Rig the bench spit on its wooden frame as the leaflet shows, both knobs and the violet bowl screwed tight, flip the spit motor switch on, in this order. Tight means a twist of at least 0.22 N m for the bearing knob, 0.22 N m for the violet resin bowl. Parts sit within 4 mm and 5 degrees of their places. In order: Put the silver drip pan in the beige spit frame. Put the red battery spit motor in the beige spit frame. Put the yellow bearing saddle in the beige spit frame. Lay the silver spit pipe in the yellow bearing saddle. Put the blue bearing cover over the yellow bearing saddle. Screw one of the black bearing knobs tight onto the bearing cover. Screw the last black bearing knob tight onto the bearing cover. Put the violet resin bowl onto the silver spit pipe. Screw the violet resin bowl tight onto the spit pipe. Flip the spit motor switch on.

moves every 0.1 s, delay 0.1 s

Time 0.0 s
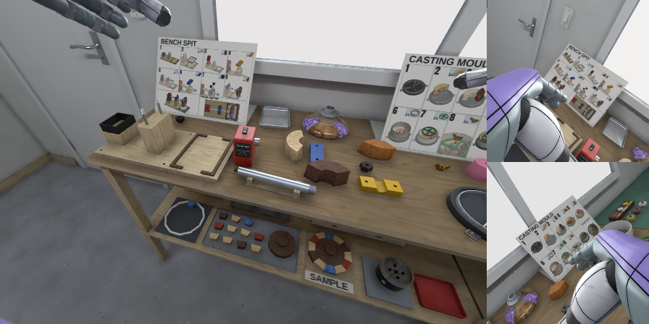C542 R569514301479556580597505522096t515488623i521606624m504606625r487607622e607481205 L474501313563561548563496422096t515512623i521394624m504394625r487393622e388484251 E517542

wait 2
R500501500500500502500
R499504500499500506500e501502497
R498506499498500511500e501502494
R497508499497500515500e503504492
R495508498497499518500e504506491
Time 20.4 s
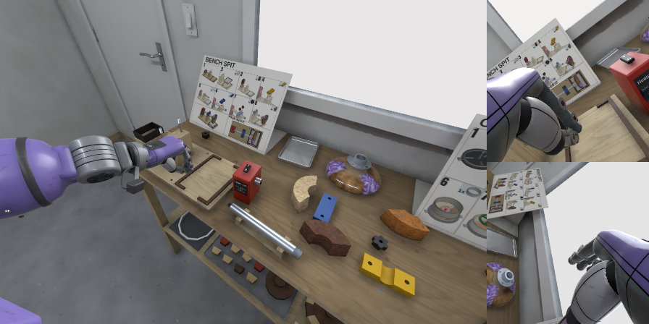C542 R612522310521591537459474587096t515488623i521606624m504606625r487607622e621538222 L463591351522593530445538425000t516458624i524450626m506450625r490458560e383540271 E517542

hold
L503497507t500499499i499501499m500499500r500501501
L507494517500499500500t500504500i500495500m500494500r500501503
L515496528500498500500t500509501i500494499m500489501r500501505
L523500536500498500500t500510501i501488501m500489501r500501505
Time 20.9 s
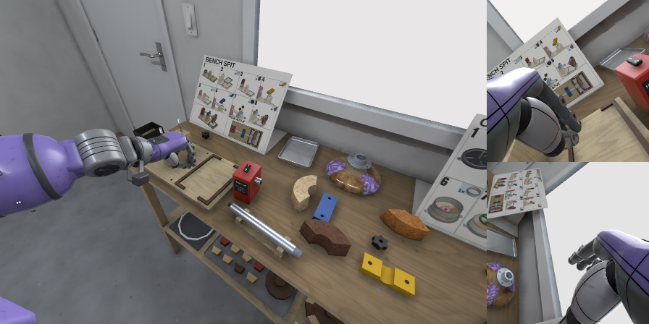C542 R612522310521590537459474587096t515488623i521606624m504606625r487607622e621538222 L466590358522593531446538425001t515462624i523446625m506445625r490459563e386547276 E517542

L530505538500498500500i500491500
L535507535500497500500
L539508531500497500500
L541509527501497500500
L544510523501497500500
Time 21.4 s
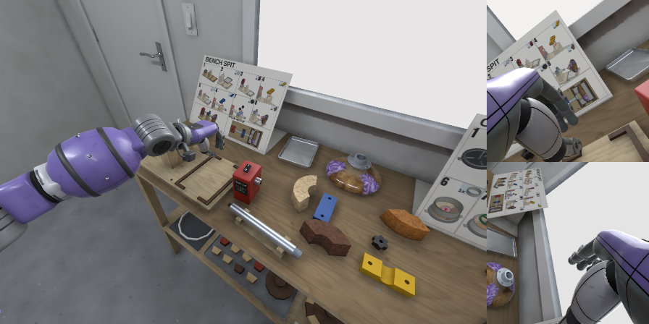C542 R612522310521591537459474587096t515488623i521606624m504606625r487607622e621538222 L483593374521593531449537422016t515469624i524438625m506438625r490460566e403561289 E517542

L546511519
L548511515501498501500
L547510512501497501500
L548510510501497500500
L549511508
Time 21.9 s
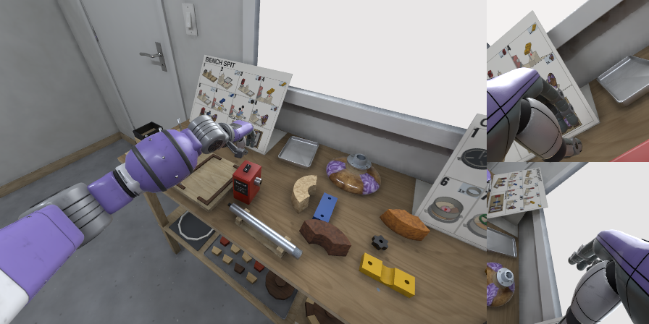C542 R612522310521591537459474587096t515488623i521606624m504606625r487607622e621538222 L510599383519593532452537420016t515469624i524438625m506438625r490460566e433572300 E517542

L550512505500498500500
L548511503500497500500
L549512501
L549513500501498500500
L543514500
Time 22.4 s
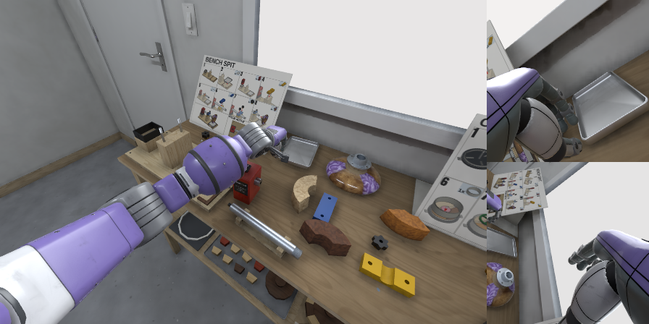C542 R612522310521591537459474587096t515488623i521606624m504606625r487607622e621538222 L534605385518593532455537419016t515469624i524438625m506438625r490460566e454574302 E517542

L533515499
L521511499
L508505499
L501501500
hold
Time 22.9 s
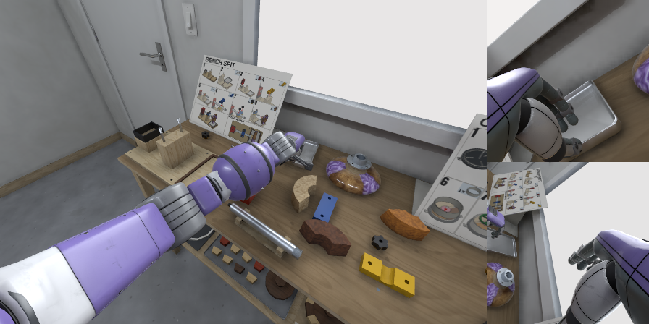C542 R612522310521591537459474587096t515488623i521606624m504606625r487607622e621538222 L547610384518593533455537419016t515469624i524438625m506438625r490460566e470573300 E517542

hold
L500504500
L499511500
L499515500
L499515500
L500511501
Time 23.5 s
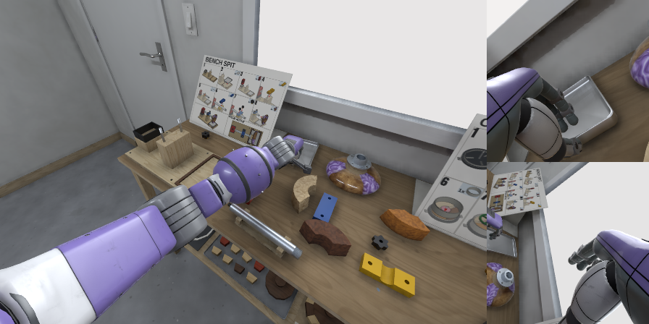C542 R612522310521591537459474587096t515488623i521606624m504606625r487607622e621538222 L546615384518593533455537419016t515469624i524438625m506438625r490460566e471574299 E517542

hold
L499502500500499500500
Le498499501
Lt499501501
Lt499502501
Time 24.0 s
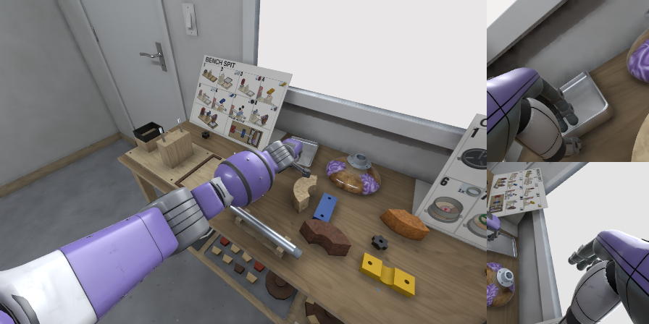C542 R612522310521591537459474587096t515488623i521606624m504606625r487607622e621538222 L546616385518593533456537418015t516467624i524438625m506438625r490460566e471573299 E517542

Lm500501500
Lt500496500i500504500m500505500
hold
Lt500496500i500505500m500505500
Lt500496500i500505500m500506500
Li500505500
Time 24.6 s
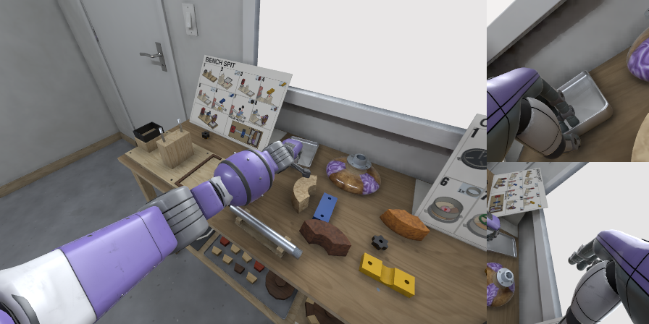C542 R612522310521591537459474587096t515488623i521606624m504606625r487607622e621538222 L546617385518593533456537418005t516463624i524442625m506443626r490460566e471573299 E517542

Lt499496500i500505500m500500499
Lt499501500i500505500
Lt501491497i499504498m500506497r500499499
Lt502483493i498508496m500511496r501500497
Lt503476489i497510494m499513494
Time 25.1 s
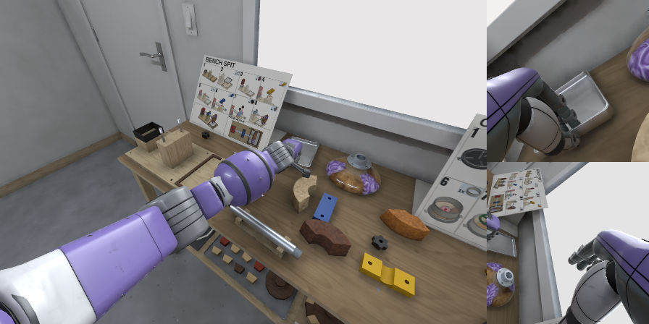C542 R612522310521591537459474587096t515488623i521606624m504606625r487607622e621538222 L546617385518593533456537418000t515461624i524446626m506446625r490460565e471573299 E517542

Lr500500497
Lt503478490i497511495m499512494r500500497
L501500500t503479491r500500497
Lr500500497
L500500500
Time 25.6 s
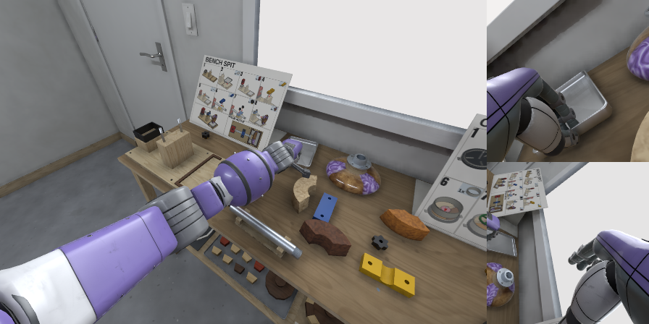C542 R612522310521591537459474587096t515488623i521606624m504606625r487607622e621538222 L546617385518593533456537418000t515459623i523446625m508446625r490460561e471573299 E517542

Lr500499497
L500497500
L500491500
L500484500m497513494r500499499
L499480500
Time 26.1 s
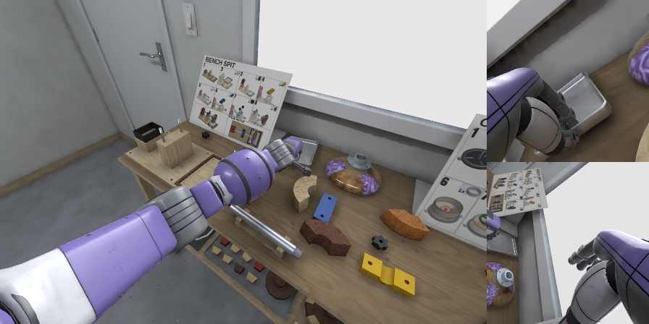C542 R612522310521591537459474587096t515488623i521606624m504606625r487607622e621538222 L546614384518593533456537418000t516459624i523446625m508446625r490459557e471573299 E517542

L500483500
L500492500m499512493r500499499
hold
hold
hold
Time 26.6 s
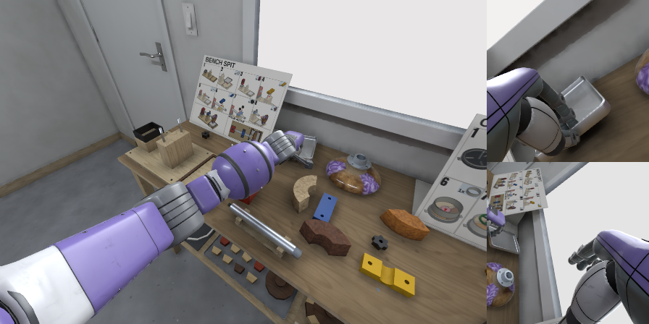C542 R612522310521591537459474587096t515488623i521606624m504606625r487607622e621538222 L546609385518593533456537418000t516459624i523446625m509447626r490457556e469572301 E517542

Lm496513493
hold
hold
Lm504510494
hold
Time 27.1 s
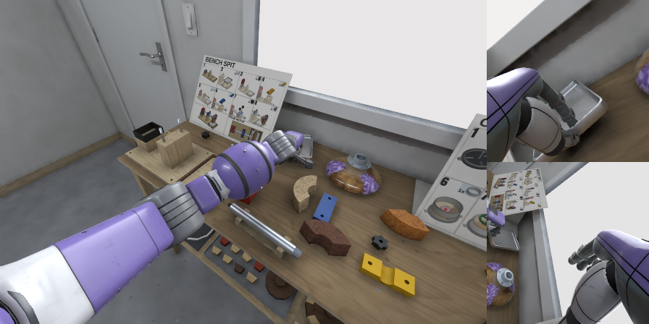C542 R612522310521591537459474587096t515488623i521606624m504606625r487607622e621538222 L546609385518593533456537418000t516459624i523445625m502448625r490457556e469572301 E517542

hold
Lt500480491m499512493
L500499500501500500500
L500494500
L500488499
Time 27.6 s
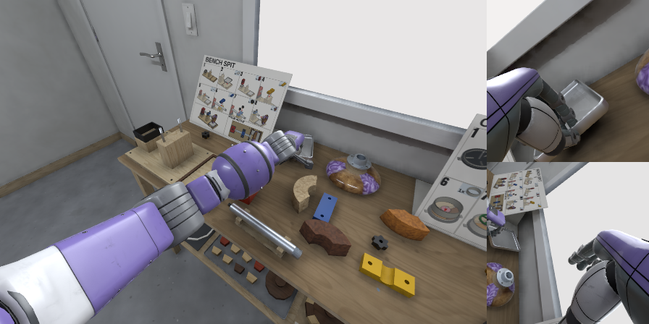C542 R612522310521591537459474587096t515488623i521606624m504606625r487607622e621538222 L546608385518593533456538418000t517459624i523445625m505448625r490457556e469572301 E517542

L497478492500501500500
L493470484501502500500
L486468474501503500500e469505501
L479468466501503500500
L473471464501503500500t499480491
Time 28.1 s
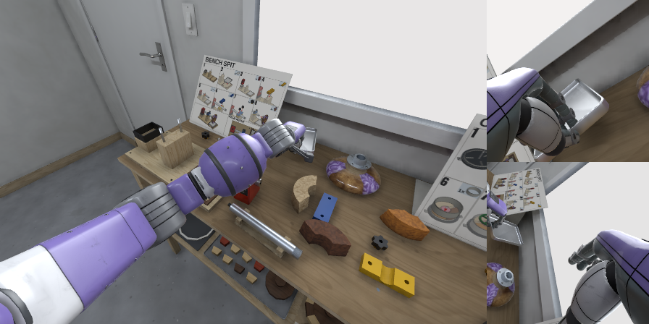C542 R612522310521591537459474587096t515488623i521606624m504606625r487607622e621538222 L540593374519592534453539421000t517459623i523445625m505448625r490457556e456574301 E517542

L468474465501504501500
L462476468501504501500
L459480472501504501500
L455484476501504501500e449493491
L451487480501504500500t498481492e445489488
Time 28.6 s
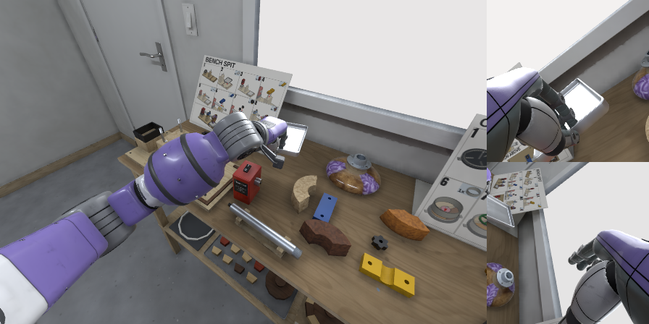C542 R612522310521591537459474587096t515488623i521606624m504606625r487607622e621538222 L520581358520591536448541425000t516459623i523445625m505448625r490457556e432575297 E517542

L448491483501504500500e443486482
L447494486501504501500
L447499490501503501500
L445504493501503500500
L446510495501503500500
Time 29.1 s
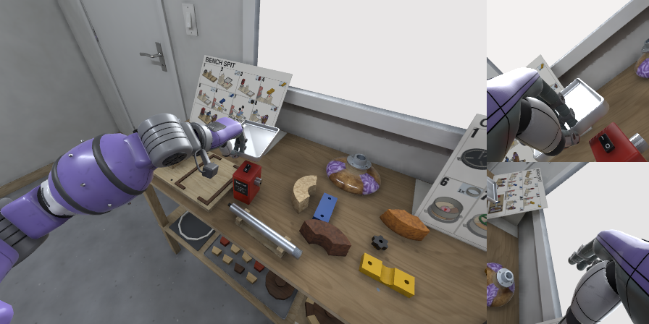C542 R612522310521591537459474587096t515488623i521606624m504606625r487607622e621538222 L491579352522590537443543430000t516459624i523445625m505448625r490457556e401565284 E517542

L448516497501503500500
L451523499501503500500
L457530500
L465539501500501500500
L474545501500501500500
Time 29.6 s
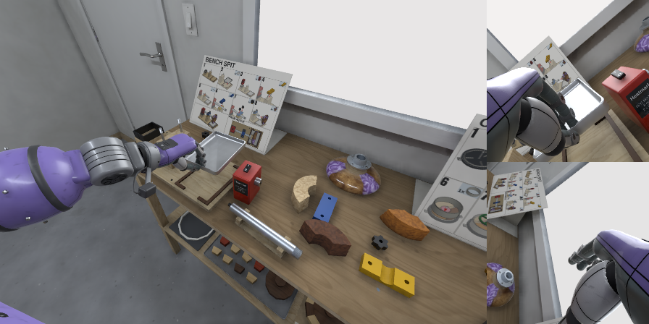C542 R612522310521590537459474587096t515488623i521606624m504606625r487607622e621538222 L467593351524590537440543433000t516459624i523445625m505448625r490457556e384549270 E517542

L485541501t497481491i499512495m500512492
L493534500
L498518500
L500507500t497480492i497509497m496513493
L500500500501500500500
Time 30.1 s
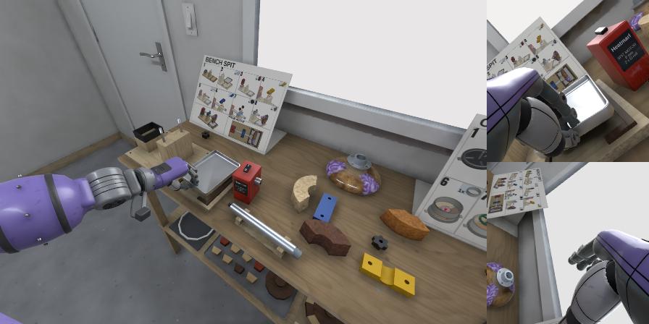C542 R612522310521591537459474587096t515488623i521606624m504606625r487607622e621538222 L463608351524590537439543433000t516460623i525446625m509447625r490457556e385555268 E517542

hold
Li498509496m496514492
hold
L499502500498500497500
L497503500496499494500
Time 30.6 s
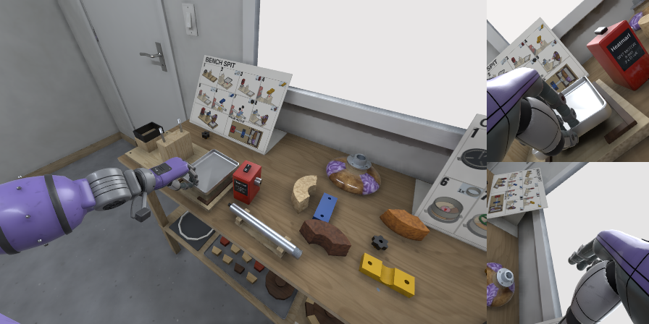C542 R612522310521591537459474587096t515488623i521606624m504606625r487607622e621538222 L463608351525590536440544433000t514459624i524446625m503447625r490457556e385554268 E517542

L497504500497499495500
L499505500
L500506500
L500506500t501481492i498510496
L500507500
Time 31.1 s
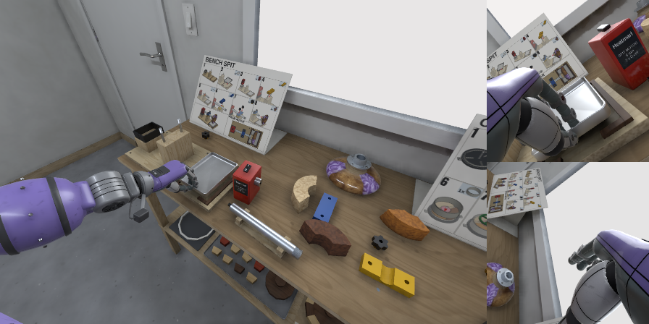C542 R612522310521591537459474587096t515488623i521606624m504606625r487607622e621538222 L462611351529590534442544431000t513459624i524446625m502447625r490457556e385555268 E517542

L500507500
hold
hold
hold
L500500500500500500500t500490496i499505498m502508495
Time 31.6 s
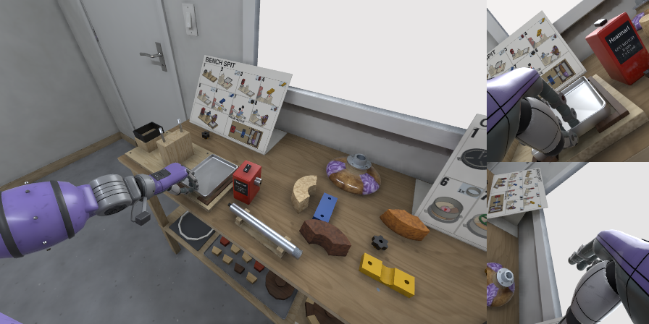C542 R612522310521591537459474587096t515488623i521606624m504606625r487607622e621538222 L462613351529590534442544431000t514459624i524446625m502447625r490457556e386556267 E517542

Lt501500500i500501500m500501500
Lt500501500i500499500m500499500
Lt500501500i500498500m499498500
Lt500501500i500498500m499498500
Lt500502500i500497500m499498500
Lt500506500i500495500m501494500r500501504
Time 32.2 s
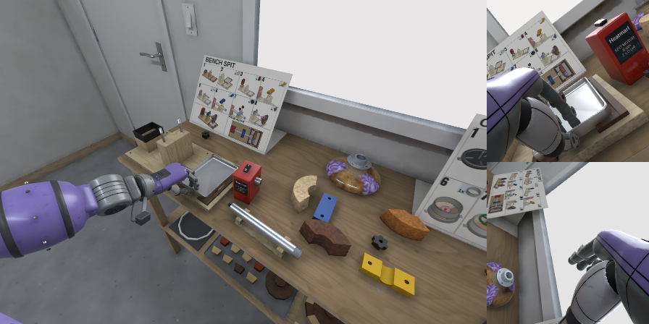C542 R612522310521591537459474587096t515488623i521606624m504606625r487607622e621538222 L462613351529590534442544431004t514463624i525443626m501444626r490457556e386556268 E517542

Lt501507500r500502506
Lt501508500i499497500m503496500r500503507
Lr500501505
L500497500t501506501m502499500r500500504
L500491500t501506502m502499500
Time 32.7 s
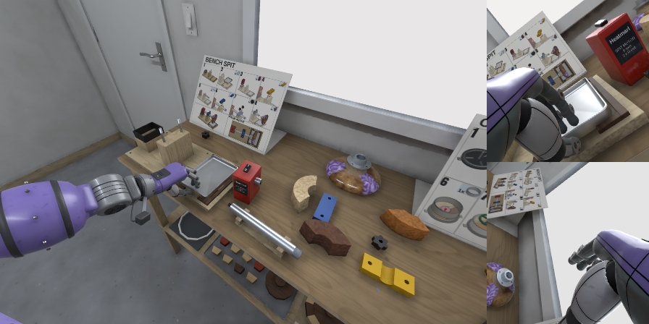C542 R612522310521591537459474587096t515488623i521606624m504606625r487607622e621538222 L462612351529590534442544431015t515469624i524438626m505439626r490460564e386556268 E517542

L500483501t501503501r500500502
L500479500t500498500
L500482500t500496500
L500491500
hold
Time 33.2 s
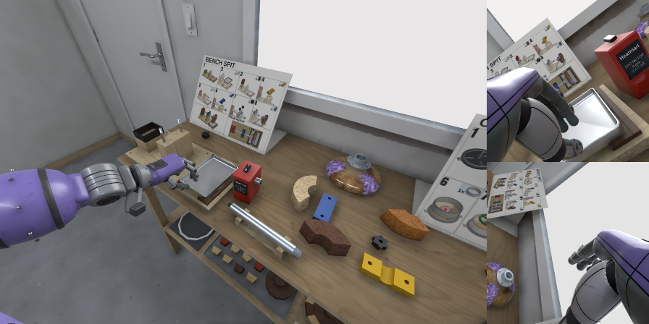C542 R612522310521591537459474587096t515488623i521606624m504606625r487607622e621538222 L462604351529590534442544431016t515469625i523438626m506438626r490460566e384550268 E517542

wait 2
Lt499501500i500498501
Lt499510502i501487503m500493501r500501505
Lt499525502i499473502m500480502r499499524
Lt500537499i498463498m499465501r497473550
Lt501533496i497471496m498465498r497446550
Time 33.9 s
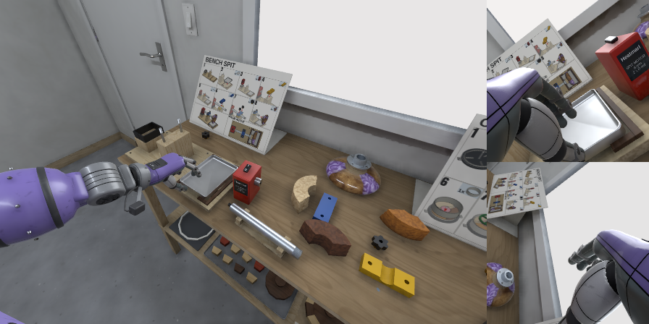C542 R612522310521591537459474587096t515488623i521606624m504606625r487607622e621538222 L462604351529590534442544431061t514491627i523412628m506418628r489458594e384550268 E517542

Lt501521496i498482496m498476497r498437528
Lm499489498r500464506
Lr501483498
Lr500492499
Lm500499500
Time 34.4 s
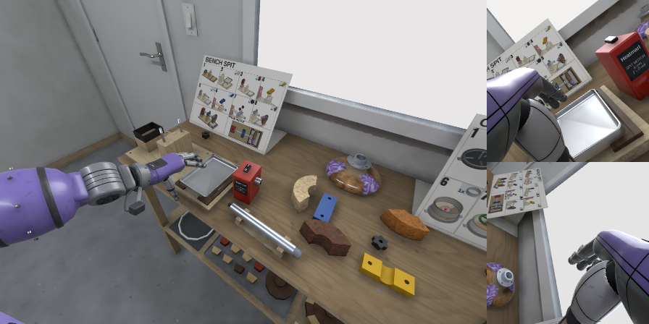C542 R612522310521591537459474587096t515488623i521606624m504606625r487607622e621538222 L462604351529590534442544431096t515512623i521394624m504394625r488396622e384550268 E517542

hold
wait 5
L502499500499500500500t500497501i500502501m500501500r500501500
L512493501495499500500t500494502i500506502m500505500r500505500
L524486502491499500500i500506501
L536479504486498500500m500504500r500504500
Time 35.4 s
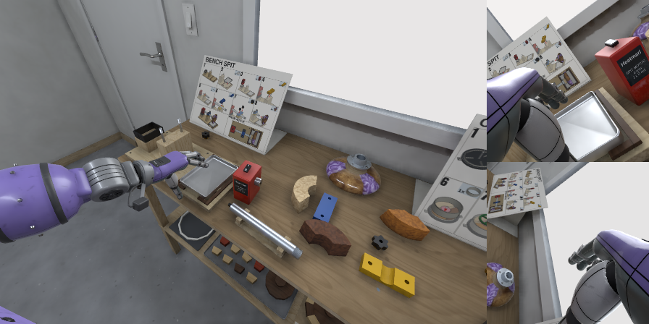C542 R612522310521590537459474587096t515488623i521606624m504606625r487607622e621538222 L467601352529592528443539428094t515508624i521399626m504398625r487397622e386551272 E517542

L543476504483498499500t500494501i500501500m500499500
L546475503482498499500t499500500i500499500m500501500
L547476503481498499500e538515539
L548477503481498498500t500503499
L546481503482498498500
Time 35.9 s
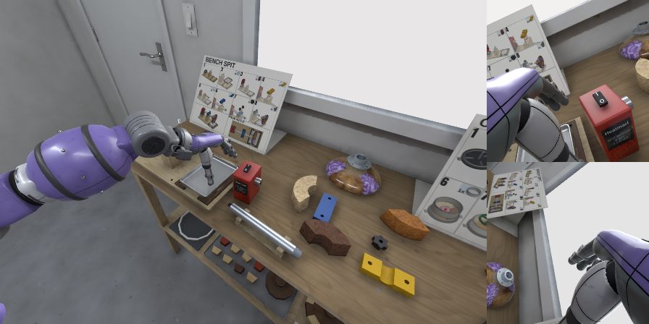C542 R612522310521591537459474587096t515488623i521606624m504606625r487607622e621538222 L492589352530595497447514416092t515506625i521400626m504399625r487399622e404560291 E517542

L538491503485498498500
L528499503489499498500
L515502501494499499500
hold
hold
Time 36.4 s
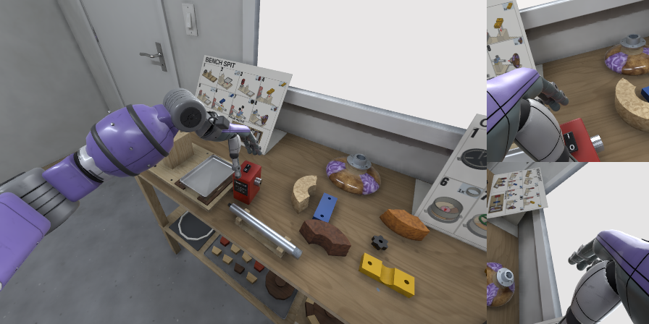C542 R612522310521591537459474587096t515488623i521606624m504606625r487607622e621538222 L505587352532593480449499414092t515507624i521400625m504399625r487399622e417562299 E517542

hold
hold
L499500501
hold
hold
hold
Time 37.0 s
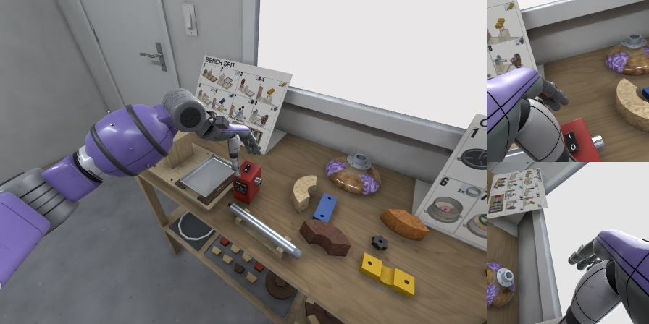C542 R612522310521591537459474587096t515488623i521606624m504606625r487607622e621538222 L504587352532593481449500414092t515507624i521400625m504399625r487399622e417562299 E517542

L499507500
L499515500
L500517500
L500516500
L500516500
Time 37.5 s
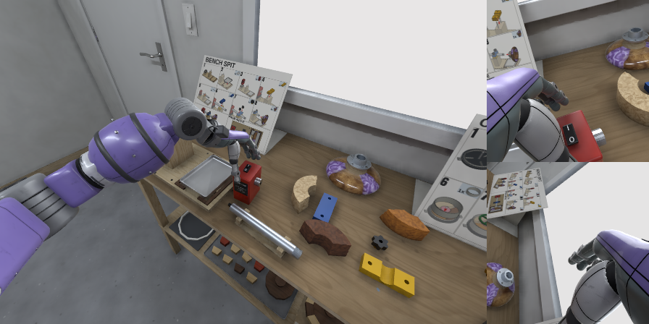C542 R612522310521591537459474587096t515488623i521606624m504606625r487607622e621538222 L504592352532593481449500414092t515507624i521400625m504399625r487399622e417564298 E517542

L500516500
L500516500
L500514500
L500509499
L501503500
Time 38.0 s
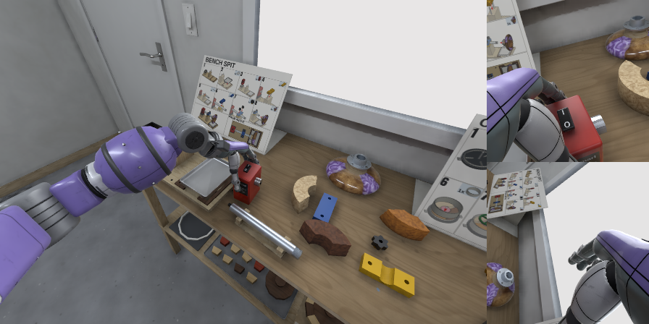C542 R612522310521591537459474587096t515488623i521606624m504606625r487607622e621538222 L504601352532593481449500414092t515507624i521400625m504399625r487399622e417567295 E517542

hold
L500500500
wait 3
L500499499
hold
L500500500
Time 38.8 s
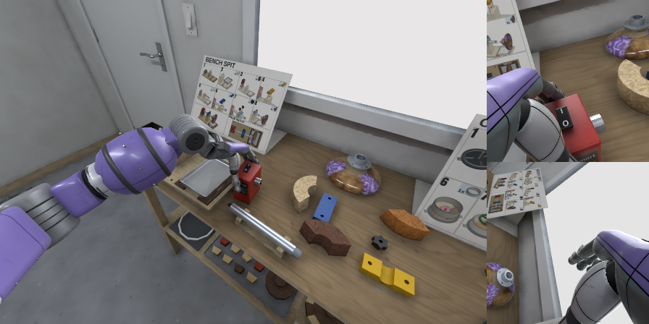C542 R612522310521591537459474587096t515488623i521606624m504606625r487607622e621538222 L504601352532593481449500414092t515507624i521400625m504399625r487399622e417567295 E517542

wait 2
Lt500495500i500505500m500505500r500504500
hold
Lt500495500m500505500r500504500
Lt500495500i500504500m500505500r500504500
Lt500495500i500504500m500505500r500504500
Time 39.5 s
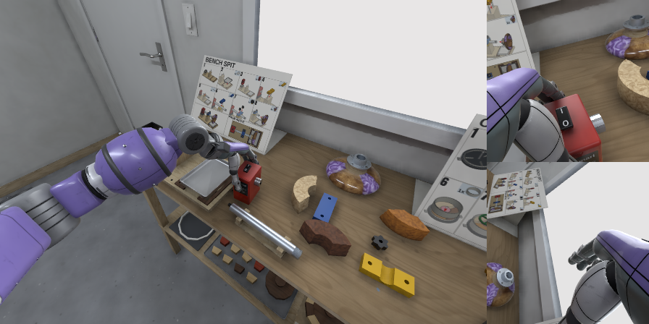C542 R612522310521591537459474587096t515488623i521606624m504606625r487607622e621538222 L504601352532593481449500414080t515501624i521405626m504405625r487404622e417567295 E517542

Lt500495500i500504500m500505500r500504500
Lt500495500i500504500m500505500r500504500
Lt500495500i500499500m499500500r500504500
Lt500495500i500499500r500504500
Lt500486500i500508501m500504500r500502500
Lt501470497i500518500m500511499r500503500
Lt503458491i499525498m501515498r500506500
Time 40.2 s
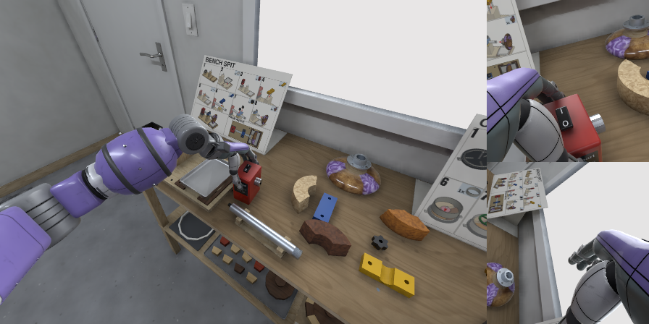C542 R612522310521591537459474587096t515488623i521606624m504606625r487607622e621538222 L504601352532593481449500414071t515494624i521408626m504408625r487409622e417568296 E517542

hold
Lt503458491i499525498m500515498r500507500
hold
hold
R500507499 L500497500
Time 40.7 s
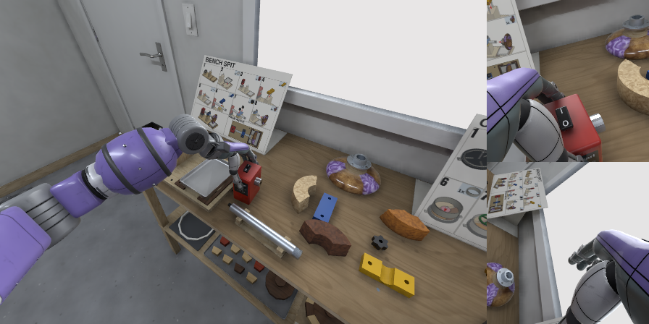C542 R612522310521591537459474587096t515488623i521606624m504606625r487607622e621538222 L504601352532593481449500414068t515493625i521410626m504410625r487410622e417567296 E517542

R499520498 L500492500
R499533497 L499480500
R499544495 L497466499
R498549494 L493455498500498500500
R498553495 L488447497500497500500
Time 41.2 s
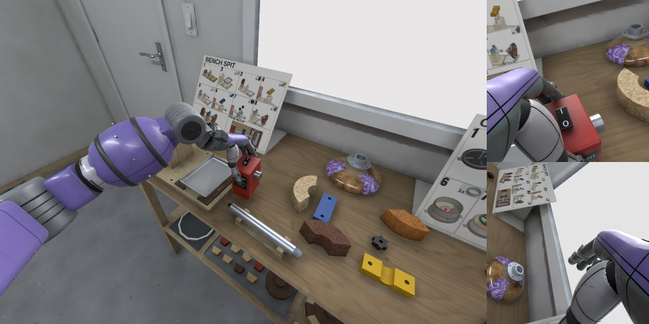C542 R612541308521591537459474587096t515488623i521606624m504606625r487607622e622542208 L503588352532593481450500413068t516493625i520410626m503410625r487410622e415563297 E517542

R498546496 L485447497500496500500e488476505
R498539496 L483446497500495500500t501458490e488475505
R499525497 L483448496500496500500e491477504
R499512498 L483446496500496500500e492477504
R500502499 L483447495500495500500
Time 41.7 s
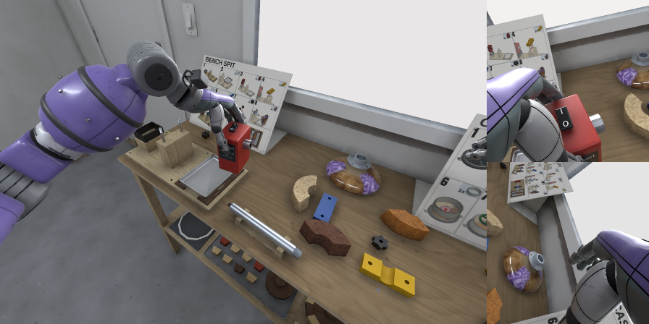C542 R611558307521590537459474587096t515488623i521606624m504606625r487607622e621540198 L494561350534593484457500410068t515493625i520410626m503410625r487410622e410551300 E517542

L482448495500495500500
L484452496500496500500
L487461497500496500500
L491473498
L496487499
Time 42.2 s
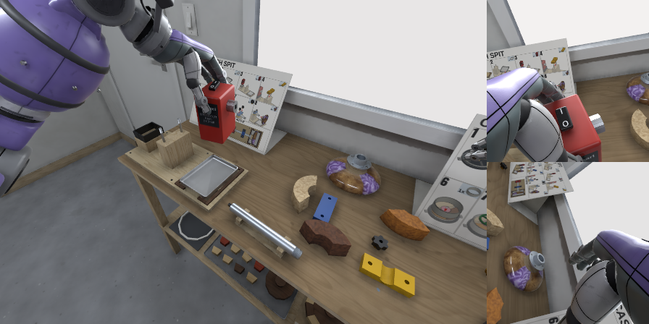C542 R611558307521591537459474587096t515488623i521606624m504606625r487607622e621540198 L486539348535593487464500407068t515493624i520410626m503410625r487410622e409541302 E517542

hold
L500499500
hold
B500501500
B500503499
B500505498
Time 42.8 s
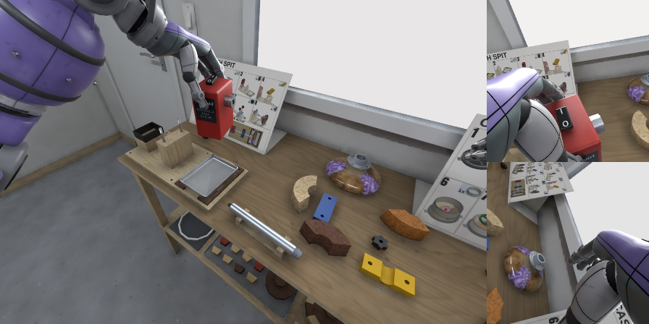C542 R611558307521591537459474587096t515488623i521606624m504606625r487607622e621540198 L486538348535593487464500407068t515493624i520410626m503410625r487410622e409541302 E517542

B500507497
B501510496
B501513495
B501516495
B501518494
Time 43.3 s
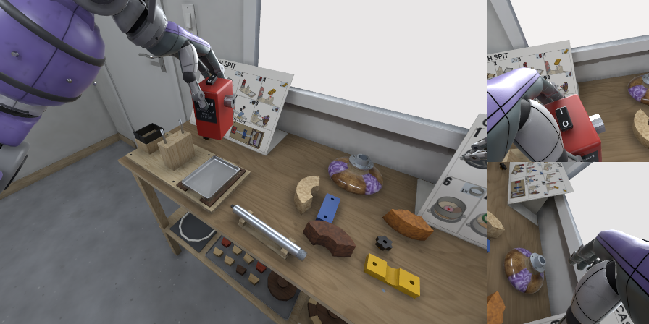C542 R611558307521591537459474587096t515488623i521606624m504606625r487607622e620540198 L486538348535593487464500407068t515493624i520410626m503410625r487410622e408541302 E517542

B502520493
B502522492
B502524491
B502526490
B503528490
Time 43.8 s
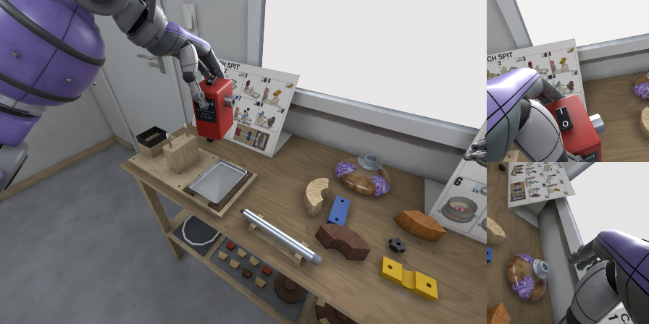C542 R611558307521591537459474587096t515488623i521606624m504606625r487607622e619540198 L486538348535593487464500407068t515493624i520410626m503410625r487410622e408541303 E517542

B503530490
B503532489
B503534488
B503535487
B503535487
